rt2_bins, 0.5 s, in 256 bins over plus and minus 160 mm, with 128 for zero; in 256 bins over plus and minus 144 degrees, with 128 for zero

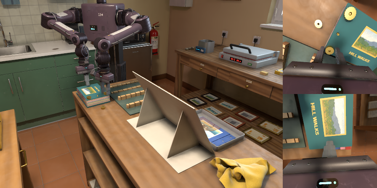R 467 83 69, 11 13 -99, 77 -64 0, 0. L 541 254 68, 0 0 -100, -31 -95 0, 33. Base. Camera 1550 837 603, -85 -30 -43, -33 94 0

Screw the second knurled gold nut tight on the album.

0 128 128 128 128 128 128 255 128 128 127 128 128 152 210 128 128 128
